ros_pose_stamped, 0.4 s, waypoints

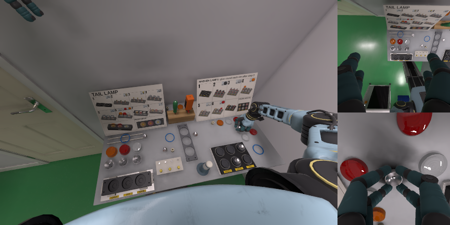R 405 -565 17, 0 0 -100, -98 18 0, 6, tips 19 -12 130, 19 11 130, -19 12 130, -19 -10 130. L 490 284 646, 0 0 -100, 0 -100 0, 112, tips 19 66 131, 19 -66 131, -19 -66 131, -19 66 131. Base. Head -10 54. Camera 126 -15 714, 58 -11 -81, -18 -98 0
right_pose: {position: {x: 0.4050, y: -0.5649, z: 0.0173}, orientation: {x: -0.640, y: 0.768, z: 0.001, w: 0.000}}
right_gripper: {position: 0.0061}
right_thumb: {thumb_x: 0.0187, thumb_y: -0.0117, thumb_z: 0.1303}
right_index: {index_x: 0.0186, index_y: 0.0107, index_z: 0.1297}
right_middle: {middle_x: -0.0186, middle_y: 0.0121, middle_z: 0.1300}
right_ring: {ring_x: -0.0186, ring_y: -0.0103, ring_z: 0.1300}
left_pose: {position: {x: 0.4900, y: 0.2836, z: 0.6465}, orientation: {x: -1.000, y: 0.000, z: 0.001, w: 0.000}}
left_gripper: {position: 0.1117}
left_thumb: {thumb_x: 0.0186, thumb_y: 0.0661, thumb_z: 0.1310}
left_index: {index_x: 0.0186, index_y: -0.0661, index_z: 0.1310}
left_middle: {middle_x: -0.0186, middle_y: -0.0661, middle_z: 0.1310}
left_ring: {ring_x: -0.0186, ring_y: 0.0661, ring_z: 0.1310}
base: {forward: 0.0000, left: 0.0000, turn_left: 0.000}
head: {pan: -0.183, tilt: 0.942}

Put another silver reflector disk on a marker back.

right_pose: {position: {x: 0.3532, y: -0.5453, z: 0.0672}, orientation: {x: -0.640, y: 0.768, z: 0.001, w: 0.001}}
right_gripper: {position: 0.0024}
right_thumb: {thumb_x: 0.0188, thumb_y: -0.0083, thumb_z: 0.1296}
right_index: {index_x: 0.0186, index_y: 0.0099, index_z: 0.1289}
right_middle: {middle_x: -0.0186, middle_y: 0.0091, middle_z: 0.1290}
right_ring: {ring_x: -0.0186, ring_y: -0.0083, ring_z: 0.1291}
left_pose: {position: {x: 0.4898, y: 0.2837, z: 0.6466}, orientation: {x: -1.000, y: 0.000, z: 0.001, w: 0.000}}
base: {forward: 0.0001, left: -0.0001, turn_left: 0.000}
